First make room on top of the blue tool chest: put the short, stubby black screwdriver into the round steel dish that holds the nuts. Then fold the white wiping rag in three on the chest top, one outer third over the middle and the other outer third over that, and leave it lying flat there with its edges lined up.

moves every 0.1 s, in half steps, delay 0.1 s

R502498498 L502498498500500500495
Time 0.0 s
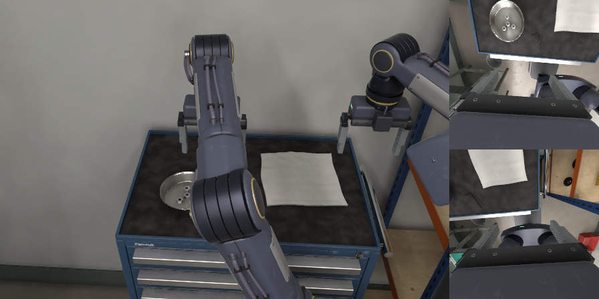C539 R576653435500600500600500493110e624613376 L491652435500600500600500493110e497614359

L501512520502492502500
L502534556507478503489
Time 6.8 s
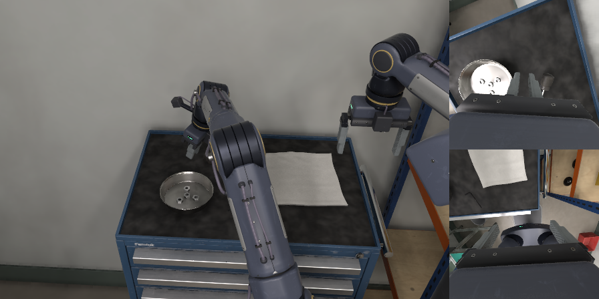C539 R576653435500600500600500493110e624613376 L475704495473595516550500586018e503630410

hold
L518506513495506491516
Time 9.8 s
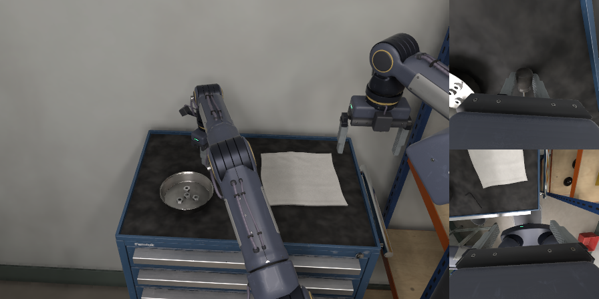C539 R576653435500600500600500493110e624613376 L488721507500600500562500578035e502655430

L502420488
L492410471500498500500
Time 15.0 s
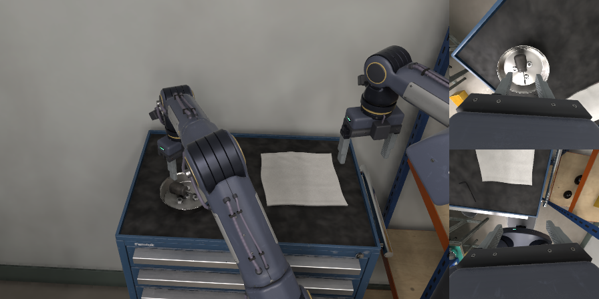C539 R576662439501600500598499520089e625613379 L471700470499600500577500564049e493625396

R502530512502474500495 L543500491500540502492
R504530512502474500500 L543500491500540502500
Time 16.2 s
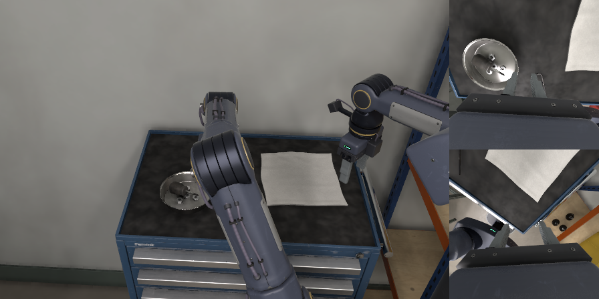C539 R576682448501600501572498569057e625616386 L496702467498600501599502486025e496621390

R502530512502474500495 L539502492500538500497
R502530512500474500500 L537502492500538500500
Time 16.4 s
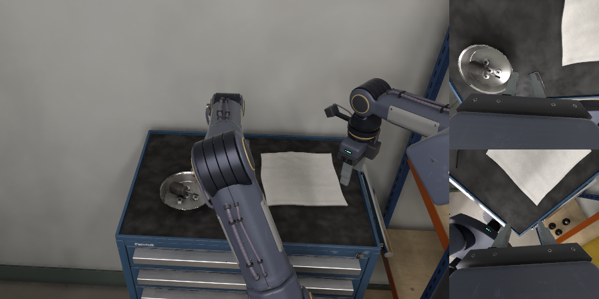C539 R576686450501600502563498578052e625617388 L501703466498600501595502469022e496621390

R502530512500474500495 L537502492502538500500
R502530512500474500500 L541504492500540502500
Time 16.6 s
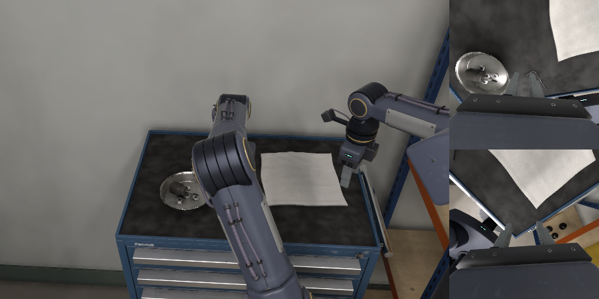C539 R577689452501600502555498583047e625618390 L505703465499600502590502456022e497620390

R502530512502474500494 L545504491500538502500
R502530514502474502500 L549506491500538500500
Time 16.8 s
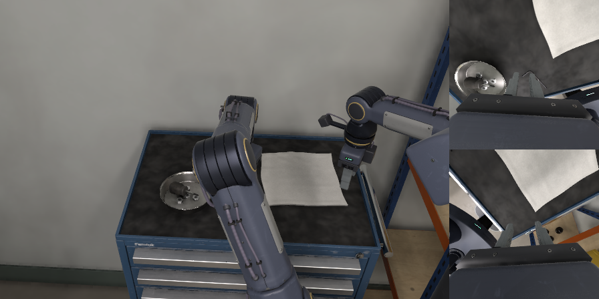C539 R577693453501600502547497588041e625619392 L509704465498600502582503443022e497620390

R502530512500474500495 L547506491500538500500
R504530512500474500500 L545506491500538500500
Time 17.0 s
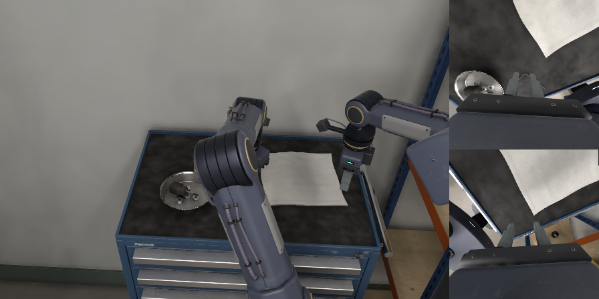C539 R577696455501600502538498592036e625620394 L514704464498600502573503432022e498620390

R502530512502474500495 L543508491500538500500
R502530512502474500500 L543508491500538500500
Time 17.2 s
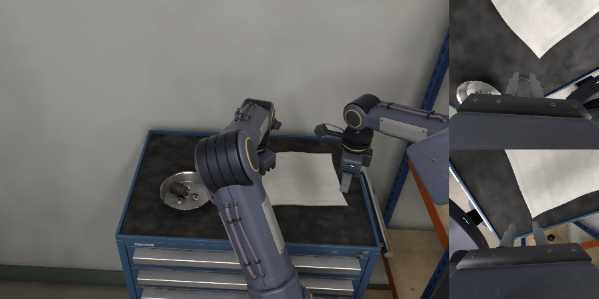C539 R577699456500600503531497595031e625621395 L518705463499600502566503425022e498620390

R501530510500474500495 L543508491500538500500
R501530510500472500500 L543508491500540500500
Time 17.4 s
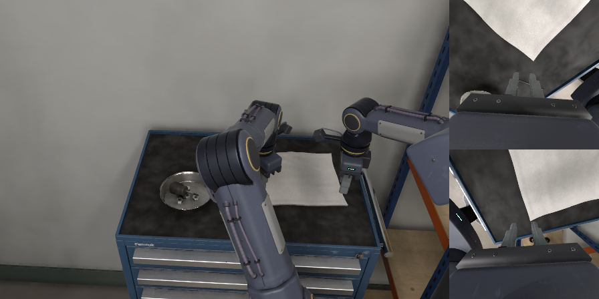C539 R577703458500600503519497598026e625623398 L523706463499600502551503414022e499621392

R501530510502474500496 L541508492500540502500
R501532508502478500500 L539510492502538502500
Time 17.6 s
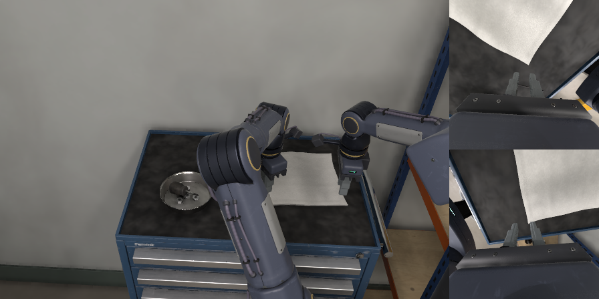C539 R577706459500600503509497600022e625624400 L528708462499600503538503407022e499621393

R503532508500482500500 L535514493502536500500
R501536506500490500500 L531522493500536500500
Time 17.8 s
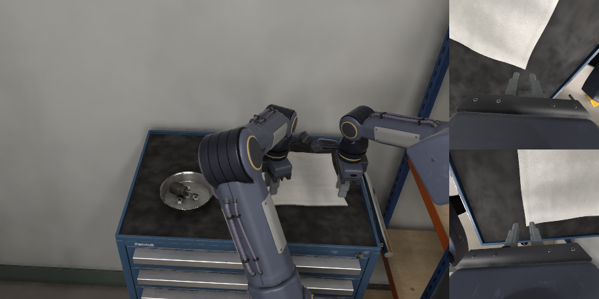C539 R577710460500600503502497600022e625625402 L531709461499600504525504403022e500621394

R500542502 L527534494500536500500
R502546500 L518550495500532500500
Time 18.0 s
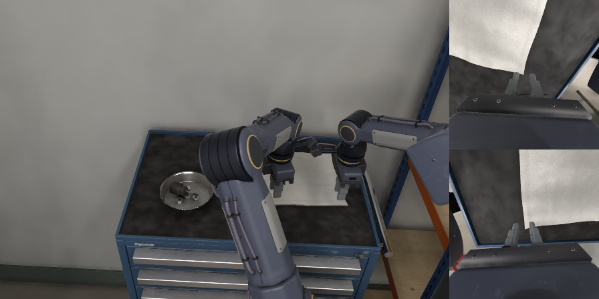C539 R577713461500600503501497600022e625626403 L534711461499600503515503401022e500622395

R502542498 L507556495500526500500
R500526498 L502538498500516500500
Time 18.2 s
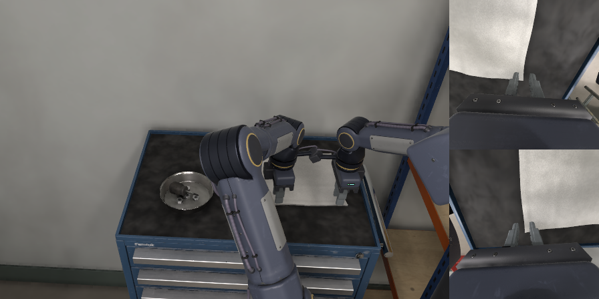C539 R577719461500600503501497600022e624628405 L535719461500600503502503400022e500624399

R502508498 L502512498
L502498498
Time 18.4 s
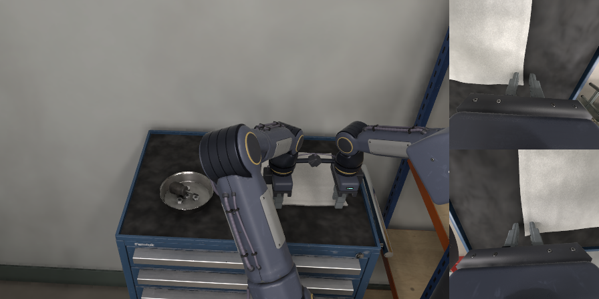C539 R577721461500600503501497600022e623628405 L535721461500600503499503400022e500624400

R502498498
hold
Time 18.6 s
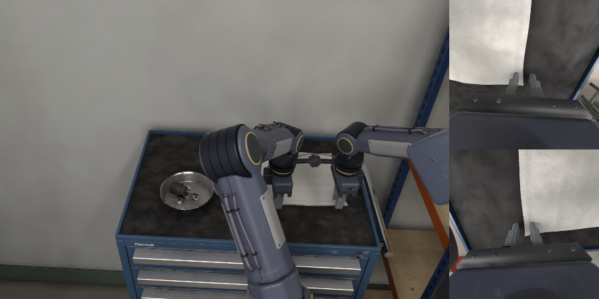C539 R577721461500600503501497600022e624628405 L535721461500600503499503400022e500624400

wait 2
R501496496 L500498500
hold
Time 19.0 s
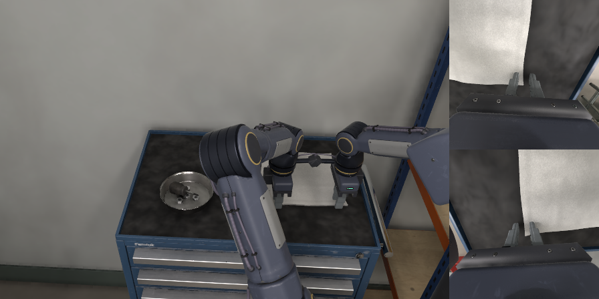C539 R577720461500600503501497600022e624628405 L535721461500600503499503400022e500624400

hold
hold
R502504500 L502504498
